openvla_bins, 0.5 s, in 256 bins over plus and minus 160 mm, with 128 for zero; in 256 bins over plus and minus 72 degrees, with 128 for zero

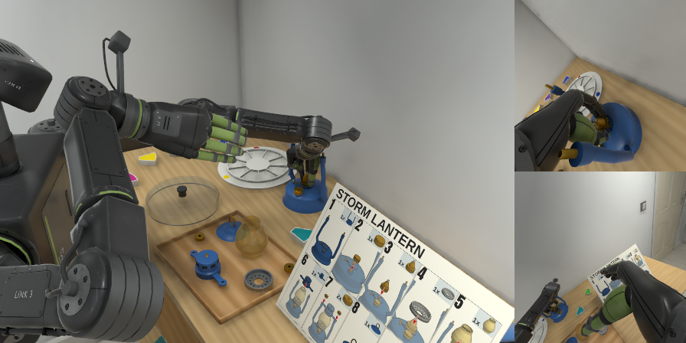R -81 -68 906, 30 11 95, 94 15 -32, 96, tips 15 -12 123, 21 106 124, 4 106 125, -13 107 122, -28 104 102. L 138 20 1482, 2 85 53, 22 51 -83, 24, tips 16 -28 124, 23 -66 125, 7 -69 125, -10 -40 64, -21 -39 57. Base. Camera 870, -2 -85 -53

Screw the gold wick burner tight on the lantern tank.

128 128 128 128 128 128 255 128 128 128 128 128 128 128 128 128 128 128 128 128 128 128 128 131 129 128 128 128 24 127 134 131 129 124 130 128 125 130 128 128 125 128 128 126 128 128 128
